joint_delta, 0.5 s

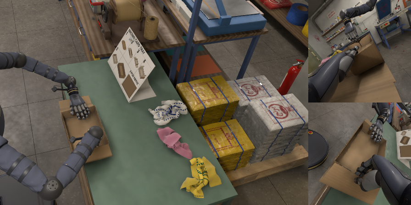R joints 55 44 -64 96 85 -72 -46, 494 -160 909, -1 -16 -99, 2 99 -16, 3, tips 16 36 123, 22 53 125, 5 54 125, -13 55 121, -27 52 109. L joints 40 45 -66 75 138 -54 -93, 481 133 834, -6 -52 -85, -17 85 -51, 27, tips 52 -105 74, 26 -140 101, 4 -154 102, -18 -145 98, -40 -122 86. Torso joints 750. Base. Camera 313 -1116 2270, 33 62 -72, 93 -36 11

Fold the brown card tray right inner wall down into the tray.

R497502512496523504488497t501511495i499494498m500497499r500498499l500500500 L499490496480500491500501t497500501i500497496r500500500l499500501 B500500500
